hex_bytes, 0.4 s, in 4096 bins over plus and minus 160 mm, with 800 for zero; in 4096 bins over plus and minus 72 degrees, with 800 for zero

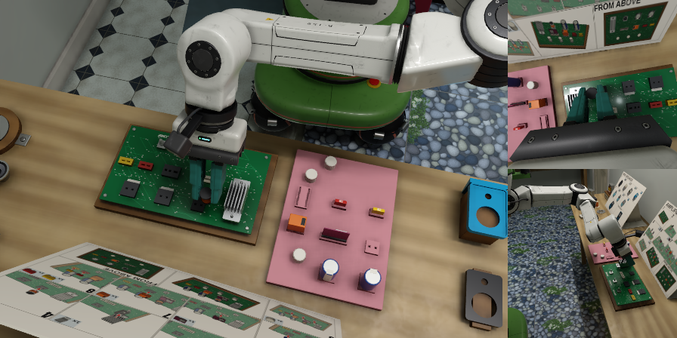R -75 633 295, -10 89 -45, -97 1 24, 19. Camera 1499, -1 89 46, 100 1 0

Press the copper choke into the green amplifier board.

7A28C58AD800800800FFE
